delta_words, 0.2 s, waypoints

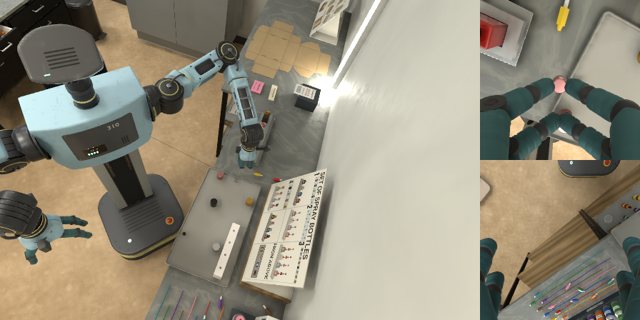R -369 799 189, 0 100 0, 85 0 52, 112, tips 19 -66 131, 19 66 131, -19 66 131, -19 -66 131. L 155 1078 616, 0 100 0, 9 0 -100, 7, tips 18 11 130, 19 -12 130, -19 -5 128, -19 5 128. Base. Camera 1198, 11 86 50, 99 -13 0

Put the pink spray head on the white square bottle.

R right 0 tipaway 0 L right 30 up 6 away 49 ccw 34 close 7t500485493i500524487m500516491r500484491 B500500500
